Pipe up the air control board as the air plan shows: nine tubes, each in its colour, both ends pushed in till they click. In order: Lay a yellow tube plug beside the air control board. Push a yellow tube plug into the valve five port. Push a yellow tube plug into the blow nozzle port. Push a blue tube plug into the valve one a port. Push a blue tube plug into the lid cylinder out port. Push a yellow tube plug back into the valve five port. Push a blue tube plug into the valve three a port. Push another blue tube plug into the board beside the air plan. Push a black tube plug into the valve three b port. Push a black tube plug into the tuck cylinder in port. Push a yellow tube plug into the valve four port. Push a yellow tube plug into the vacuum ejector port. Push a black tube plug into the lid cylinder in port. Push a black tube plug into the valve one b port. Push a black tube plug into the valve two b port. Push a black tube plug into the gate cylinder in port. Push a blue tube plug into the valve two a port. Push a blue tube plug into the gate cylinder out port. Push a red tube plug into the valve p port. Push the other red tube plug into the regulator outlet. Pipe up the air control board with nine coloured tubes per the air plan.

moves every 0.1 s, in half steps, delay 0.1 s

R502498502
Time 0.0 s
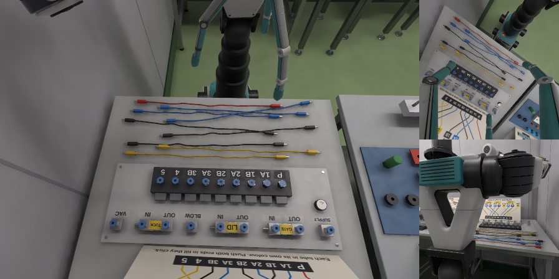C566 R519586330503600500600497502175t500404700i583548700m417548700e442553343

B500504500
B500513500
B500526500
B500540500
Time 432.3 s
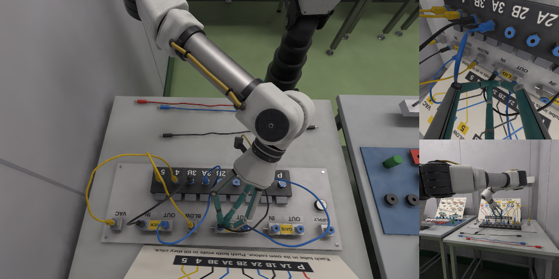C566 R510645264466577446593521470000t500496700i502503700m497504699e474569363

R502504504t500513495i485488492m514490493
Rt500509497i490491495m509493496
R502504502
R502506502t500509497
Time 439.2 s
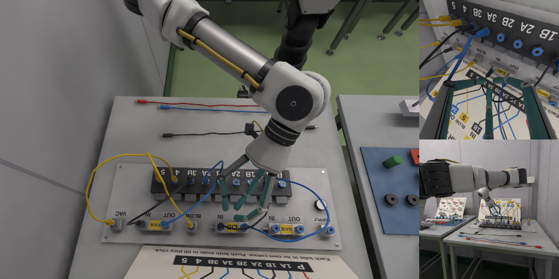C566 R516638269466577446593521470022t500483699i515509699m485509699e475566363

R509486509
R511486509
R511486509
R511486509
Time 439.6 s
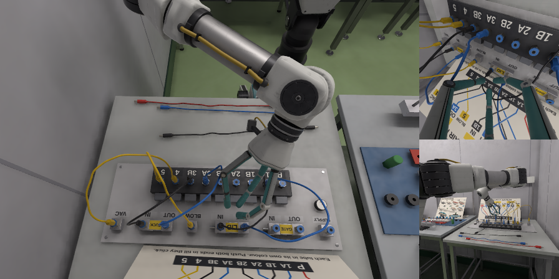C566 R517637271466577446593520470022t500483699i515509699m485509699e475566363

R509488507
hold
hold
hold
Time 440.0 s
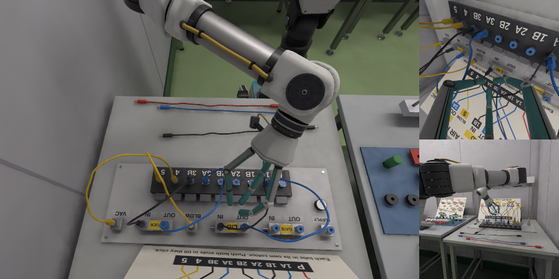C566 R518635272466577446593521470022t500483699i515509699m485509699e475565363

R509484513506498497500
R517472524511498493500t500501500i499499500m501499500
R529454544519496490500t500504498i495497498m505497498
R538448557524494487500t500501500i499499500m501499500
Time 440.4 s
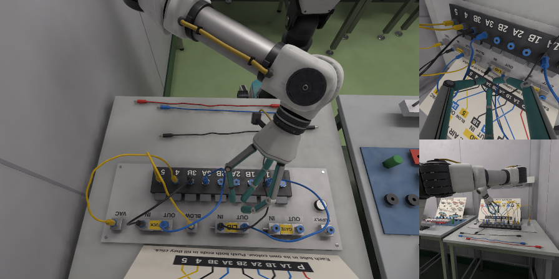C566 R520633274468580449594519471020t500484699i514508699m485508699e475565363

R541450563530492483500t500503499i497498499m503498499
R541462565533492480500t500508498i490494497m510494497
R539478563537492480500t500501500i499499500m501499500
R537488561537492478500t500496502i505503502m496502502
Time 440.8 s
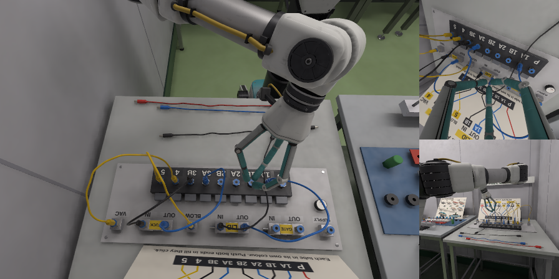C566 R527626285478590462597515478003t500491697i506503697m493504697e474562364

R533494560537492478500
R531498560537490478500m497502501e493506505
R528500558537490478500
R528500554539490478500
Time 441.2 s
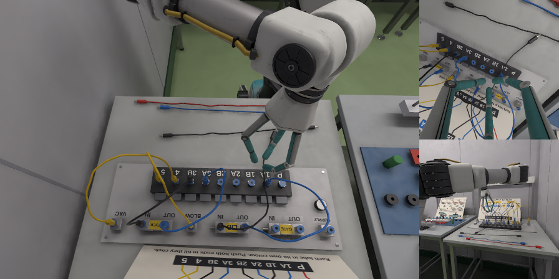C566 R533626296491598481599506486017t500485700i513508699m487507699e473562365

R527500547539492478500
R527500545537492478500
R525506541537492478500
R524510537537492478500i499500500
